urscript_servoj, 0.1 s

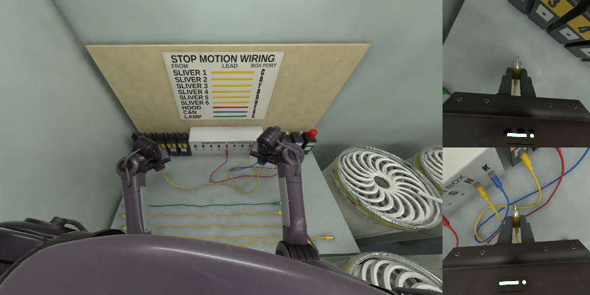R joints 14 -8 -8 100 -50 -106 73, 516 -104 117, 25 -8 -96, -30 -95 1, 13. L joints -3 -4 27 115 -43 -98 55, 428 356 76, 20 17 -97, 65 -76 0, 13. Torso joints 825. Base. Head 10 52. Camera 128 14 680, 61 11 -79, 17 -98 0
servoj([0.2427, -0.1341, -0.1334, 1.7458, -0.8699, -1.8585, 1.2736]) # right
rq_move(225) # right
servoj([-0.0468, -0.0718, 0.4770, 2.0064, -0.7553, -1.7119, 0.9660]) # left
rq_move(225) # left
set_torso([0.825])
set_base([0.000, 0.000, 0.0000])
set_head([0.1753, 0.9062])

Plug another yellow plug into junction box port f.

servoj([0.2735, -0.1517, -0.1826, 1.6836, -0.8846, -1.8188, 1.2318]) # right
rq_move(255) # right
servoj([0.0002, -0.0832, 0.5222, 1.9670, -0.7964, -1.6978, 0.8380]) # left
rq_move(255) # left
set_base([0.000, 0.000, -0.0001])
